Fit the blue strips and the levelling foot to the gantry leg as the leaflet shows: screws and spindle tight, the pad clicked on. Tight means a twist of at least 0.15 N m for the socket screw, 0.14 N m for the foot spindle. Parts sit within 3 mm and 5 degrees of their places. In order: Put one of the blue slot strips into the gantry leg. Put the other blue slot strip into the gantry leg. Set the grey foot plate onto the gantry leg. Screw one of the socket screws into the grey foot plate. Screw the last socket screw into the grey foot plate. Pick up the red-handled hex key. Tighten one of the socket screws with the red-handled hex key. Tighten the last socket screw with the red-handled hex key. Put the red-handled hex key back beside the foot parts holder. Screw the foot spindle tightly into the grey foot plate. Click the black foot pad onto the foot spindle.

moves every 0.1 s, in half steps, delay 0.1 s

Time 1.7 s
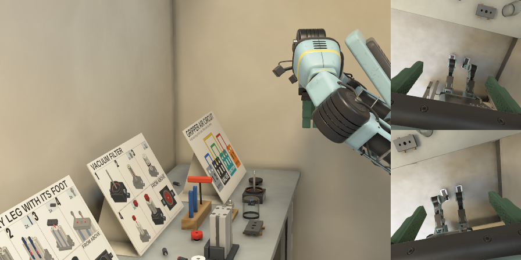C512 R595590692501600500528500596110e629572750 L574577623500600500529500596110e578558554

hold
B501501500
B503504500
B505508500
B507512501
B510517501
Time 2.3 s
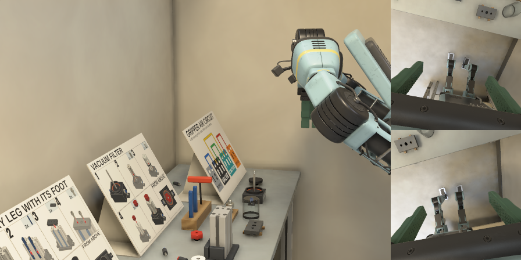C512 R594590691500600500528500596110e628572749 L573576622500600500529500596110e577557553

B512520501
B514523501
B517526501
B518529501
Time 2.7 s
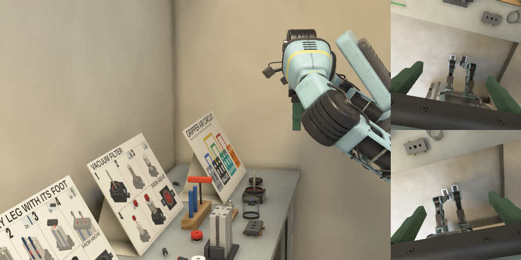C512 R586590684501600500527500596110e620572742 L565577614500600500528500596110e570558546

B519532501
B521534501
B522535502
B523536502
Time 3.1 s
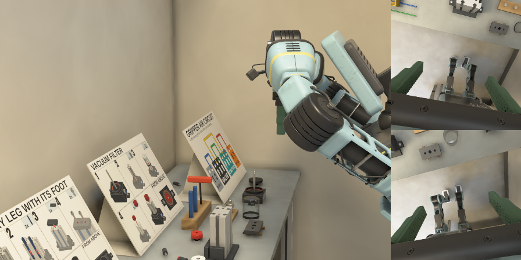C512 R574590672501600500527500596110e607572731 L553577603500600500528500596110e558558535

B523537501
B523537501
B523537502
B522537502
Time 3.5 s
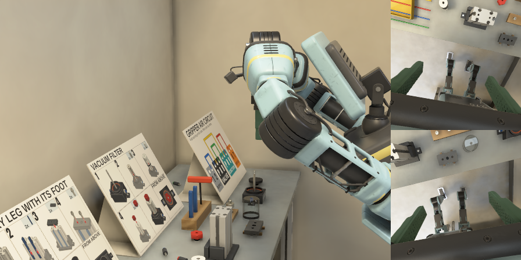C512 R559590659501600500527500596110e592572718 L539577589500600500528500596110e544558521

B522536501
B521534501
B520532502
B519530502
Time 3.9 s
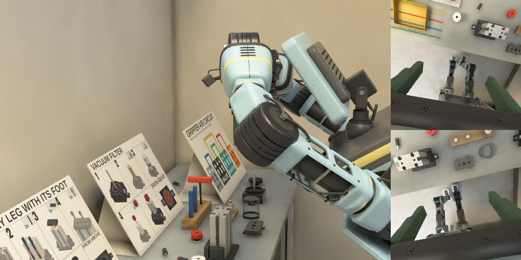C512 R547590647501600500526500596110e578572705 L526577578500600500527500596110e530558508

B517527501
B515524500
B513521501
B511518501
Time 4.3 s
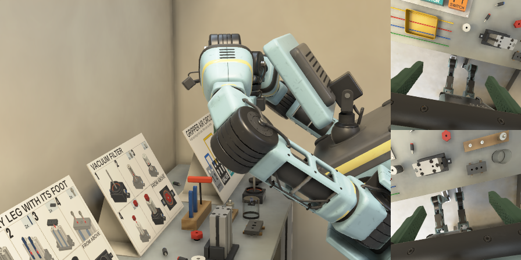C512 R534590636501600500526500597110e567572695 L514577566501600500527500596110e520558498

B509514501
B506510500
B503506500
hold
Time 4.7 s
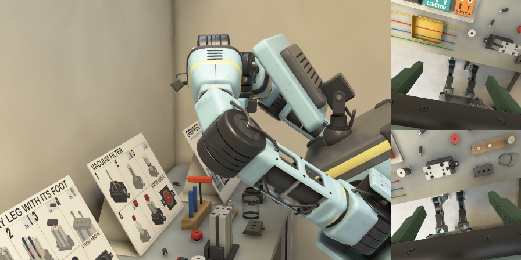C512 R528590630501600500526500597110e561572689 L508577560501600500527500596110e514558492

hold
hold
hold
hold
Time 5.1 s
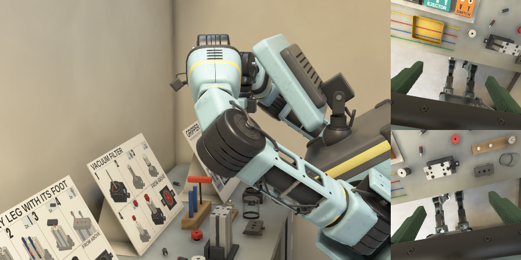C512 R528590630501600500526500597110e561572689 L508577560500600500527500596110e514558492

hold
hold
R490520507e506502507 L494500480
R476542514e513502515 L485500454e512502457
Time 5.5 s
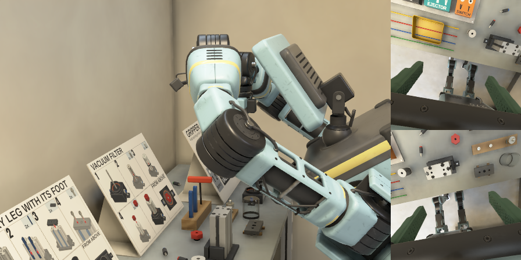C512 R528591630501600500526500597110e561572689 L508577560500600500527500596110e514558492

R465562520e516506518 L479500429e524500436
R459576523e510520517 L474500414e533500425
R456580526e500536515 L473500412e537502427
R458574525501500503500 L477500420e539500436
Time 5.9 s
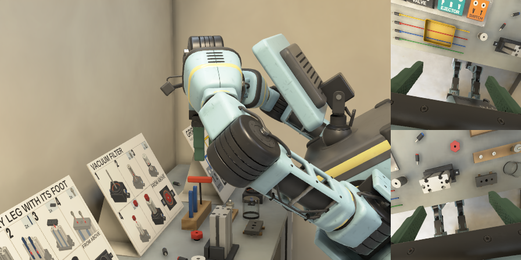C512 R520606635501600500526500597110e563574692 L503577543500600500527500596110e519558479

R468556519 L482500437e531500455
R480536511 L487500459e519502471
R490518507 L494500480e508502486
R497506503 L498500495500500500500e502500496
